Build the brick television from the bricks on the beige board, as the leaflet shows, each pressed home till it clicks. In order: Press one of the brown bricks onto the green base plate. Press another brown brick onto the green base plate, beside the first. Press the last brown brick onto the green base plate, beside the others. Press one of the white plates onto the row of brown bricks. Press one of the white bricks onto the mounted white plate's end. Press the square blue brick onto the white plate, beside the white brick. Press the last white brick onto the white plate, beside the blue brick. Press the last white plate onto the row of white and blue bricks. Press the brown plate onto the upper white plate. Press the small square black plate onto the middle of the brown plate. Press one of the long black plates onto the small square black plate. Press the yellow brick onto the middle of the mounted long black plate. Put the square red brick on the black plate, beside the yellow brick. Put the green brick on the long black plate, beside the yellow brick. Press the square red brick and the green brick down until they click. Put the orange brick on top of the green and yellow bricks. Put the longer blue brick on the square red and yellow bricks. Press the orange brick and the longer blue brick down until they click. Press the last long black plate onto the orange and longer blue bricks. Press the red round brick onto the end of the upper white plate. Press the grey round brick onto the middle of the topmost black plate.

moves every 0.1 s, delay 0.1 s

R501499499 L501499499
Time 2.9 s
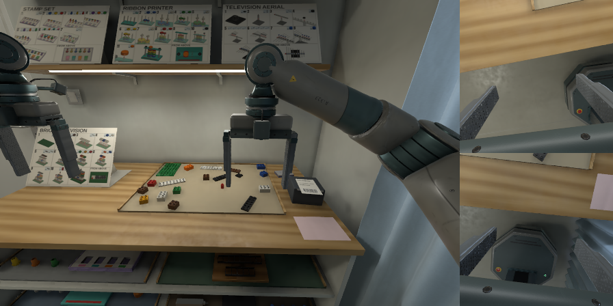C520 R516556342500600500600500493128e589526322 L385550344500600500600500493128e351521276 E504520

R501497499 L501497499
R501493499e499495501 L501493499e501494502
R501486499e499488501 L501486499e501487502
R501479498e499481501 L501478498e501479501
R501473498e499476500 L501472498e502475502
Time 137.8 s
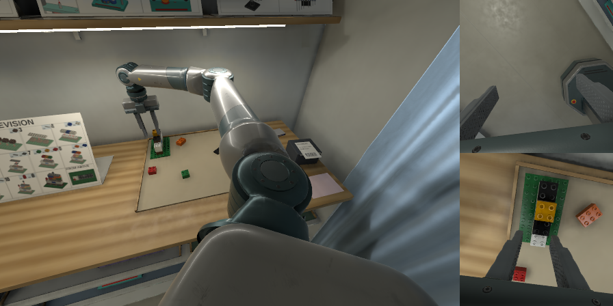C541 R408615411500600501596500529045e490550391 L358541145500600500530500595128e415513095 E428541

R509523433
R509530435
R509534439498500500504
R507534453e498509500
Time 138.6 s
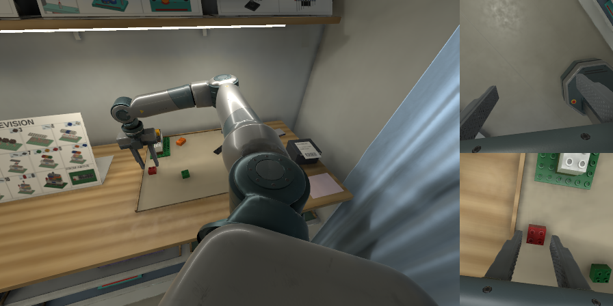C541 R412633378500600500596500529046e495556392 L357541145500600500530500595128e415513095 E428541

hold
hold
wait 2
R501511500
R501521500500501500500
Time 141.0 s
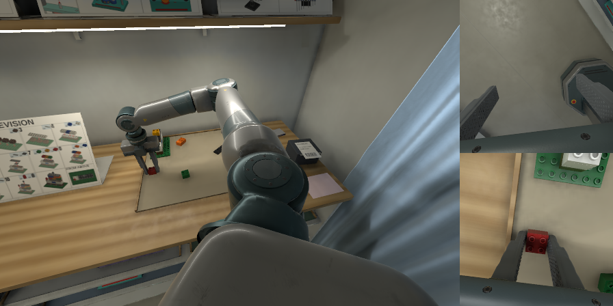C541 R412641378500600500596500528036e495559392 L357541145500600500530500595128e415513095 E428541

hold
R501499500500500500495
hold
R501500500500500500490
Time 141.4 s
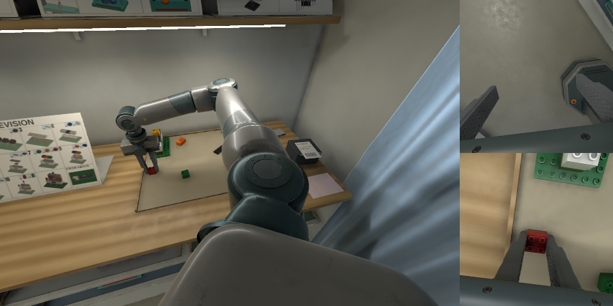C541 R412641378500600500596500528031e495559392 L357541145500600500530500595128e415513095 E428541

R501499499500500500490
R501499499500500500490
R501500499
R501502500
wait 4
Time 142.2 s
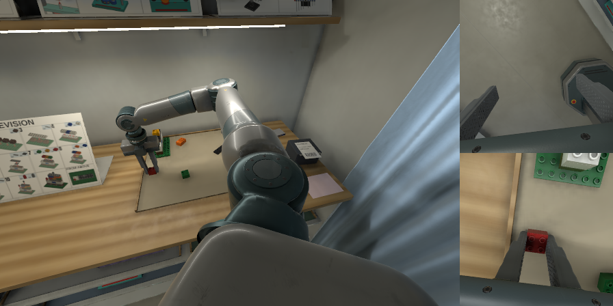C541 R412641378500600500596500528031e495559392 L357541145500600500530500595128e415513096 E428541

hold
R501492501
R500480505
R499464518
R498455531
R497454544
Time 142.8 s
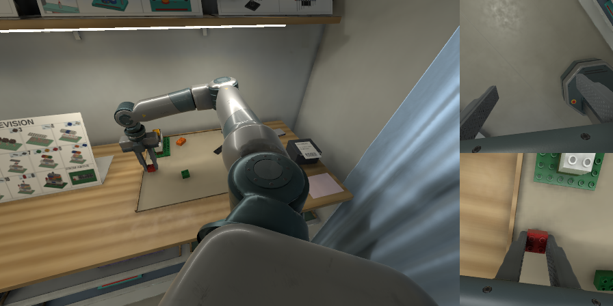C541 R412634381500600500596500529031e496556393 L357541145500600500530500595128e415513095 E428541

R497457551e496485499
R496462557e492484498
R496467558e486488498
R496474553e485492497
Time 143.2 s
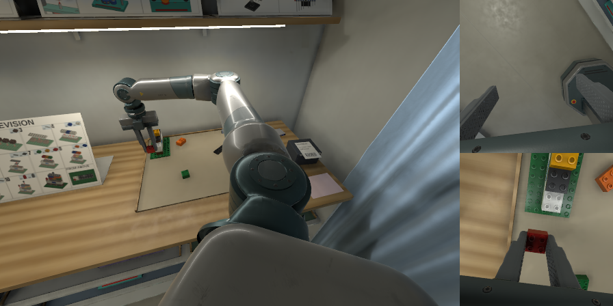C541 R410621396500600499596500528031e495552392 L357541145500600500530500595128e415513095 E428541

R497481545
R498490534
R498496525
R499500514
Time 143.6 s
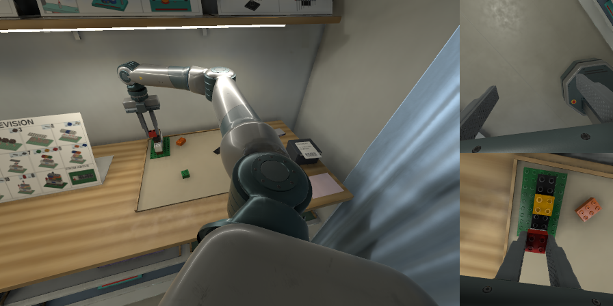C541 R409614413500600499596500528031e491550392 L358541145500600500530500595128e415513095 E428541

R500502507
R501502502
hold
hold
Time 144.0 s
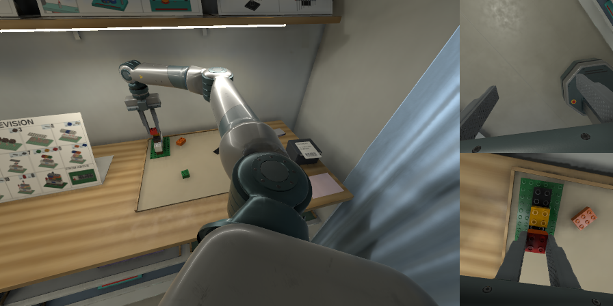C541 R408614417500600500596500528031e490550391 L358541145500600500530500595128e415512095 E428541

hold
R500506500
R500512500500499501500
R500516500
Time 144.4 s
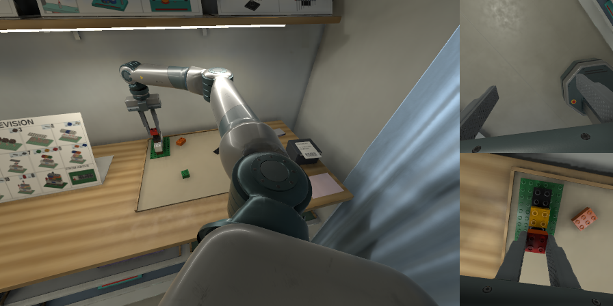C541 R408616417500600500596500528031e490550391 L358541145500600500530500595128e415512095 E428541

R501513500
R501509500
R501504500
R501502500
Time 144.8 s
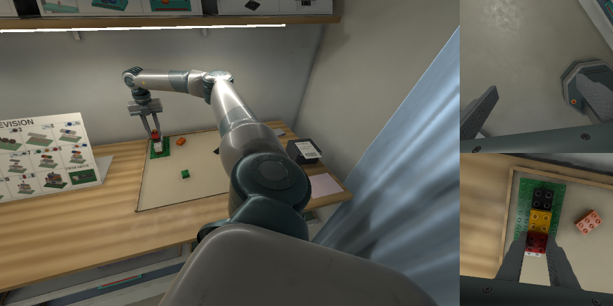C541 R408620417499600500596501529031e490552391 L358541145500600500530500595128e415512095 E428541

R501501500
R501502499
hold
R501501499
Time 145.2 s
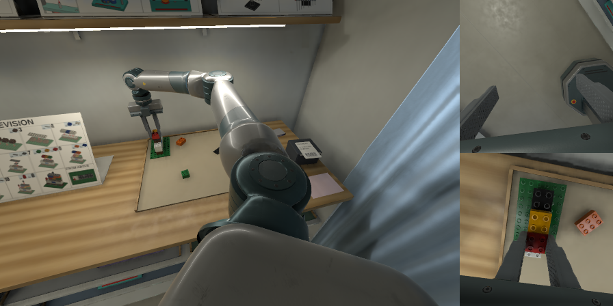C541 R408621417499600500596501529031e490552391 L358541145500600500530500595128e415513095 E428541

hold
hold
R501500499
R501499499500500500514
R501499499500500500511
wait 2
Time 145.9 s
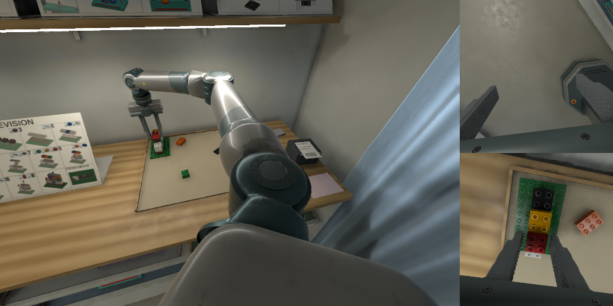C541 R408621417499600500596501529042e490552391 L357541145500600500530500595128e415512095 E428541

R501497499
R501488499
R503478497
R515475484500499500500
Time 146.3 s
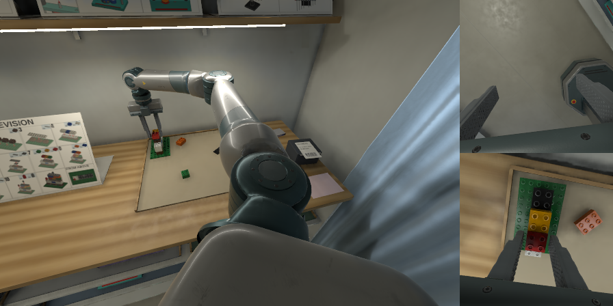C541 R408619417499600500596501529042e490552391 L358541145500600500530500595128e415512095 E428541

R531480468500498499503
R544493455500497499500
R549503450500496499500
R550511448499496499500
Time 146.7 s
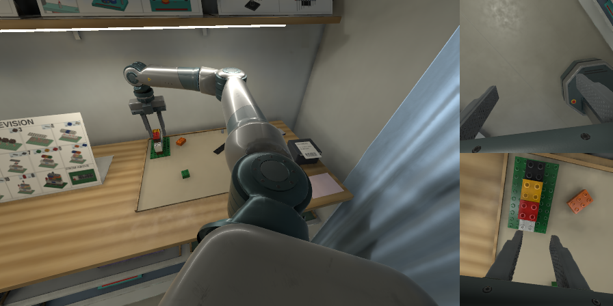C541 R418614406499600501595500531045e501551393 L358541145500600500530500595128e415513095 E428541

R549516448499496499500
R548520449499497500500
R548523450499497500504
R547527451498497499500
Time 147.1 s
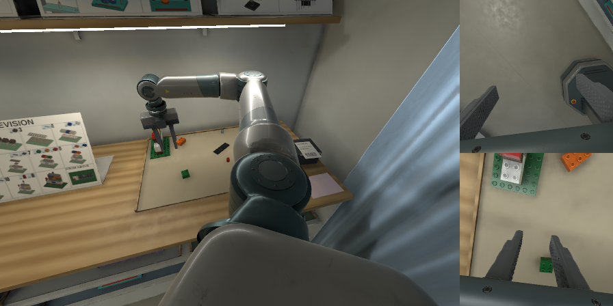C541 R437621387499600502593500536049e522554394 L357541145500600500530500595128e415512096 E428541

R544531453498496499497
R534531464
R523528476
R512518488
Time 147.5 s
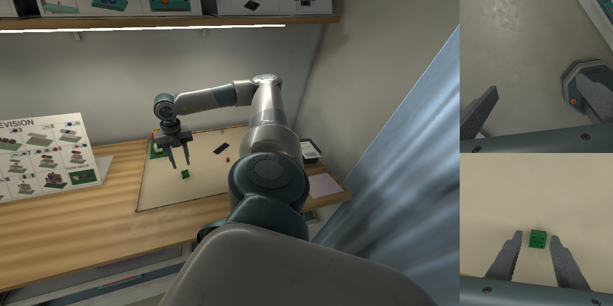C541 R449631374500600501592500539046e531555393 L357541145500600500530500595128e415512096 E428541

hold
hold
hold
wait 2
R500511499
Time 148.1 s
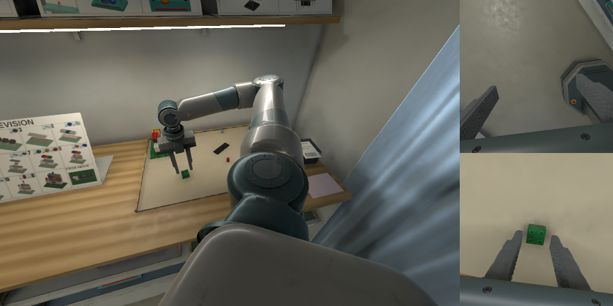C541 R450633373500600500592500539046e532556392 L357541145500600500530500595128e415512096 E428541

R500521499
R501523499
R501516499
R501508499
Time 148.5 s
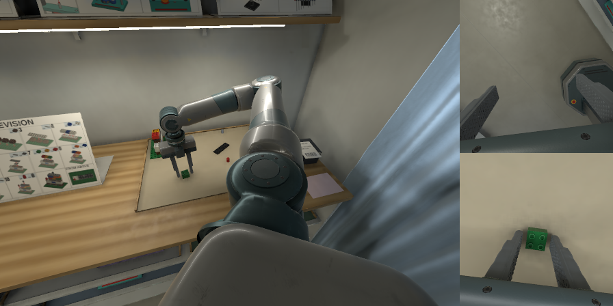C541 R450640373500600500592500539046e531557392 L357541145500600500530500595128e415512096 E428541

R501503499500500500460
R500501500500500500460
R500501500500500500460
hold
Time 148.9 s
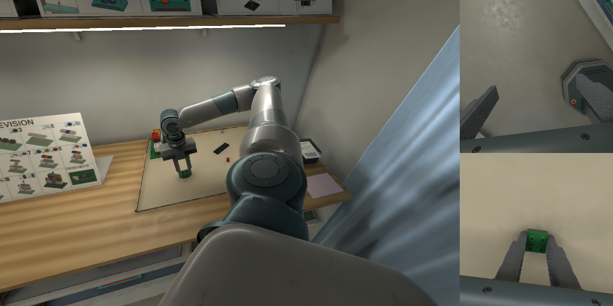C541 R450641373500600500592500539031e531557393 L357541145500600500530500595128e415512096 E428541

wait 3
R500491500
R498479503
R491463512
R483453523500501500500e490490502 Le499499501
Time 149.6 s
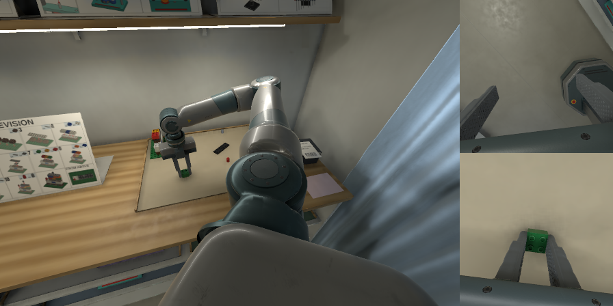C541 R449637373500600500592500539031e531556392 L357541145500600500530500595128e415512096 E428541

R473453535500502500500
R467457542501503500500
R463465548501503500500
R462470550501503500500
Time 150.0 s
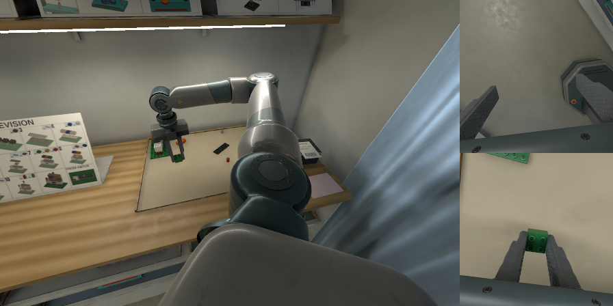C541 R440622385500600499593500537031e523553394 L357541145500600500530500595128e415512096 E428541

R461475552
R460478552501503501500
R459482553
R459485554502503500500
